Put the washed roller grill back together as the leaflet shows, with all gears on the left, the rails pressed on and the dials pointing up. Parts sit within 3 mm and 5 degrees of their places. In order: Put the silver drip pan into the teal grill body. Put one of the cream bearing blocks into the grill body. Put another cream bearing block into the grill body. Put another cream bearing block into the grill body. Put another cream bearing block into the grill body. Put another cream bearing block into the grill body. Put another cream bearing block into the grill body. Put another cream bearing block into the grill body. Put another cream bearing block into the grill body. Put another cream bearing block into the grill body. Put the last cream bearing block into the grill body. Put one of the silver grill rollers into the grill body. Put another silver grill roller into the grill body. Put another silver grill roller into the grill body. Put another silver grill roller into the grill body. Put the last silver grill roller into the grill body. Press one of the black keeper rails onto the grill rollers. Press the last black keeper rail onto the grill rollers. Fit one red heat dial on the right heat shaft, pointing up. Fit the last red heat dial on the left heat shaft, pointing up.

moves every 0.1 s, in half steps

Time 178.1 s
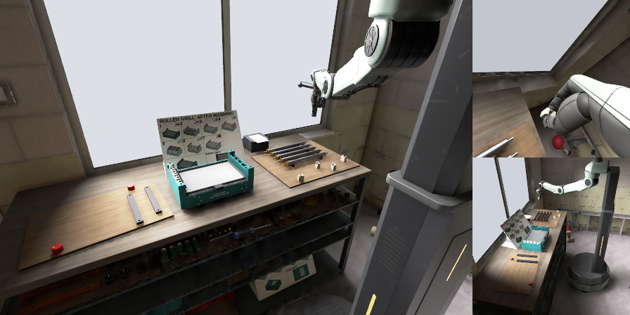C527 R616608611500600499549501587001t519542648i521571650m508554576r487551567e598549495

R500466500e500466497
R500464500e500466500
R498466499e500466500
R500464500e498464499
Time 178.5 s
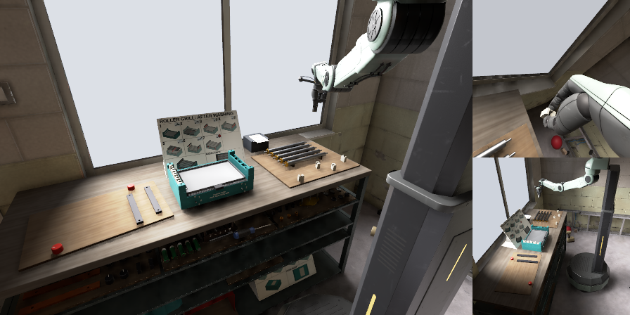C527 R616600611500600499549501587001t519542648i521571650m508554576r487551567e598541495

R500466500e500464500
R500466500e500464500
R500464500e500466500
R500466500e500468500
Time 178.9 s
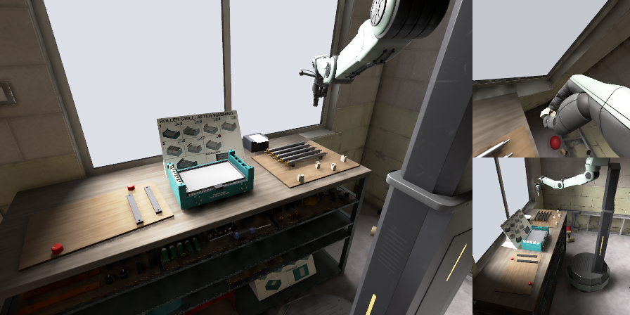C527 R616592611500600499549501587001t519542648i521571650m508554576r487551567e598533495

R500468500e498468499
R500468500e498468499
R500470500e498468499
R498476499e498468499
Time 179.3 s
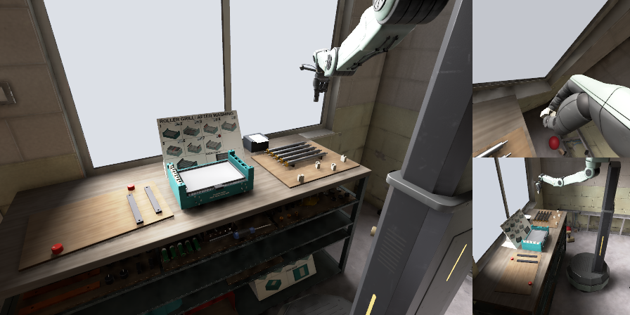C527 R616586611500600499549501587001t519542648i521571650m508554576r487551567e598526495

R498486499e500472500
Rt502508498r500501500
R500498500
hold
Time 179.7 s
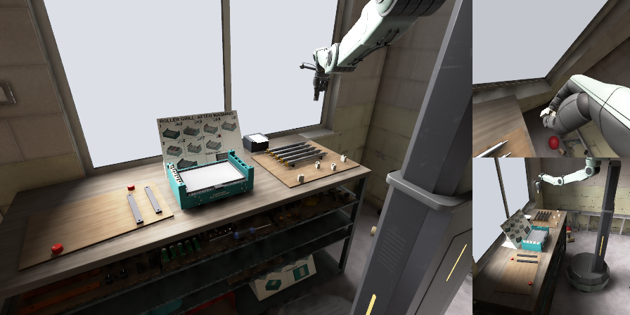C527 R616584611500600499549501587001t520543648i521571650m508554576r487552567e598522495

hold
R497500498
R484504488500502500500
R465510476500506500500
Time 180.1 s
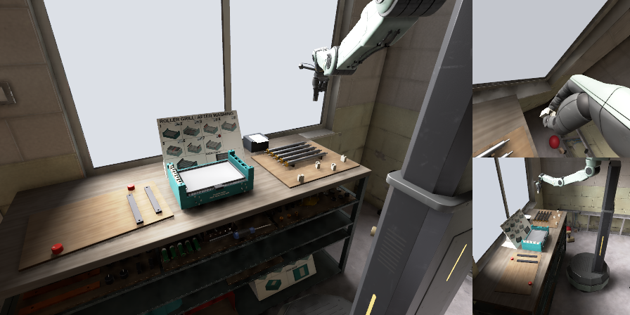C527 R613585609500600499550501587001t520543648i521571650m508554576r487552567e597525494

R446516461500508500500
R435522450500510500500
R427528447500510500500
R427526447498510499500
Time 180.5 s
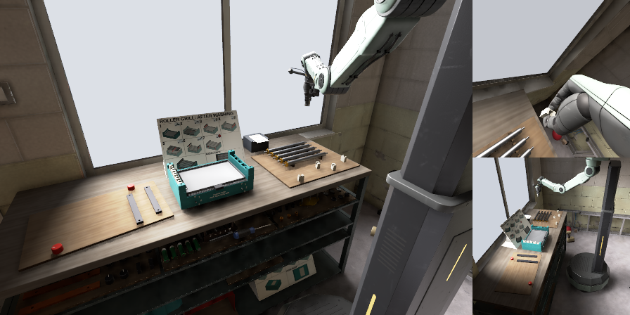C527 R599590598500600500556500583001t520543648i521571650m508554576r487552567e589541485

R427524447498510499500
R427522447497512500500
R427522444497512500500
R423522443498510499500
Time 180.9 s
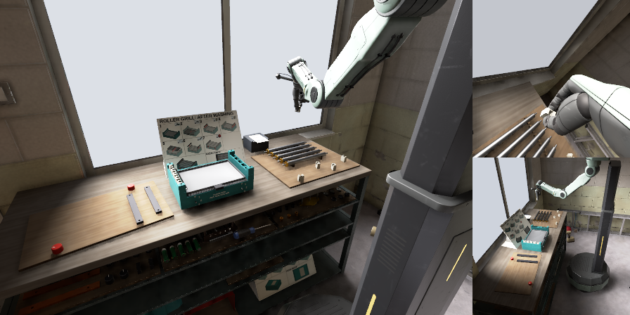C527 R583595586500600500563500578001t520543648i521571650m508554576r487552567e581551475

R420526444498510499500
R421530445499510502500
R423530446499510502500
R425526447497512500500
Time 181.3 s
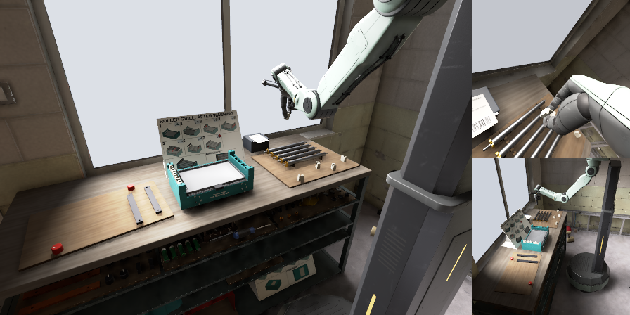C527 R565601573500600500569500572001t520543648i521571650m508554576r487552567e573558466

R423524446497512500500
R424526444498510499500
R423524446498510499500
R423522449499510502500
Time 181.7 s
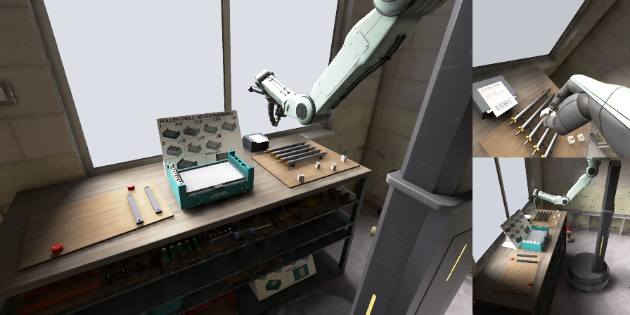C527 R548607561500600500575500566001t520543648i521571650m508554576r487552567e565561459

R425524450499510502500
R428524450497510500500
R429522448498512499500
R427522447500512500500
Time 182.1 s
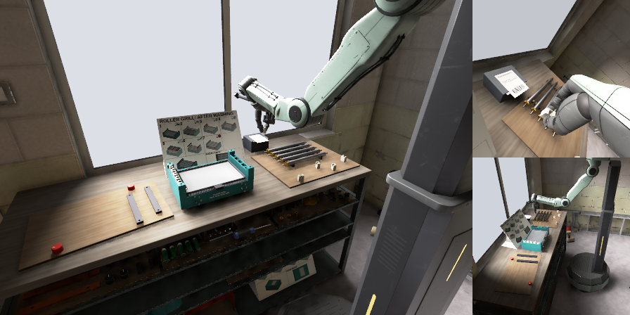C527 R532612549500600500581500559001t520543648i521571650m508554576r487552567e558561455

R427524447499510502500
R426524448499510502500
R423520446499510502500
R423518443497512500500
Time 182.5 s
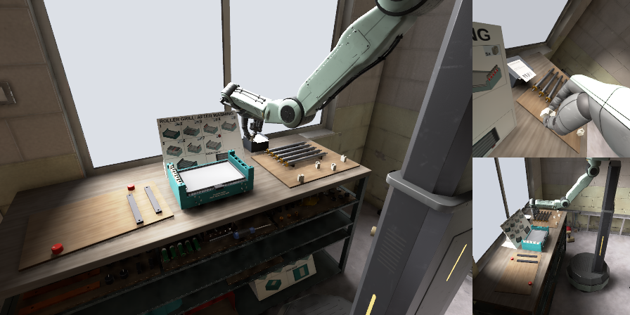C527 R515617536500600500585500552001t520543648i521571650m508554576r487552567e549560451

R429516448498516499500
R437514454500520500500
R442514458499520502500
R446514459499520502500
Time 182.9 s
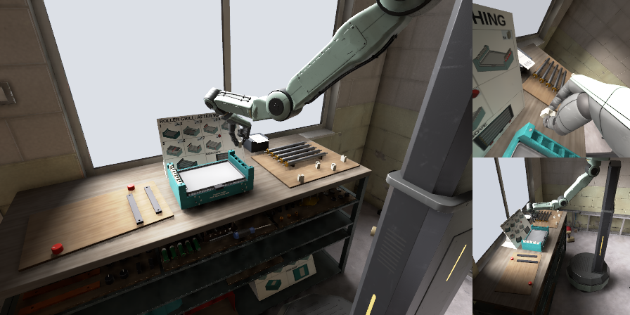C527 R502621526500600500592500539001t520543648i521571650m508554576r487552567e539553451

R456514466499518502500
R465518473499512502500
R477522485497506500500
R489522494
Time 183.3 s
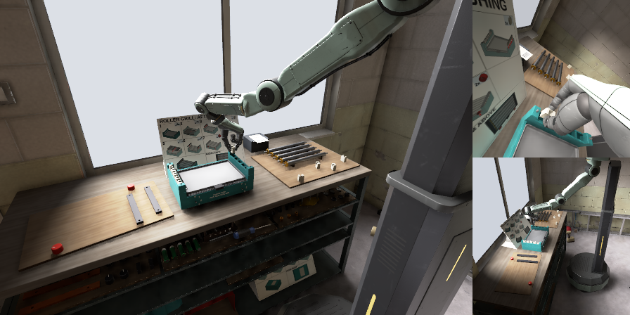C527 R495625520500600499595500531001t520543648i521571650m508554576r487552567e530546452

R496516499
R498512499502500501500
hold
R500502500
